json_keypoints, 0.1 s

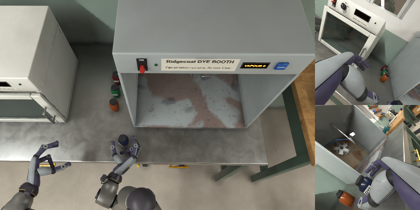R 591 11 53, 99 11 -5, 11 -99 -1, 80, tips 16 3 137, 27 100 138, 6 100 138, -11 31 88. L 531 250 181, 46 -78 -42, -86 -50 -1, 85, tips 16 0 137, 27 -102 138, 5 -102 138, -11 -31 88. Camera 260 -114 1123, 42 -5 -91, -13 -99 -1
{"right": {"points": [471.5, -1.6, 59.1, 585.3, 61.0, 53.7, 596.1, -38.2, 53.1], "thumb": [16.3, 3.4, 136.8], "index": [26.9, 99.6, 137.6], "middle": [5.5, 99.7, 137.9], "ring": [-10.9, 30.5, 88.0]}, "left": {"points": [476.3, 343.8, 231.7, 485.9, 223.6, 180.5, 576.9, 276.6, 181.4], "thumb": [16.1, -0.4, 137.1], "index": [27.2, -102.3, 138.4], "middle": [5.5, -102.1, 138.2], "ring": [-10.9, -30.6, 87.9]}}

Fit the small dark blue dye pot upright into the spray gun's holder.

{"right": {"points": [471.7, -2.3, 59.2, 585.5, 59.4, 53.8, 596.2, -37.8, 53.3], "thumb": [16.3, 5.9, 136.8], "index": [26.5, 96.6, 137.5], "middle": [5.5, 97.8, 137.9], "ring": [-10.9, 30.6, 88.4]}, "left": {"points": [476.3, 343.6, 231.5, 485.9, 223.3, 180.4, 577.0, 276.4, 181.3], "thumb": [16.2, 0.2, 137.1], "index": [27.7, -102.4, 138.4], "middle": [5.5, -102.2, 138.2], "ring": [-10.9, -30.4, 87.6]}}
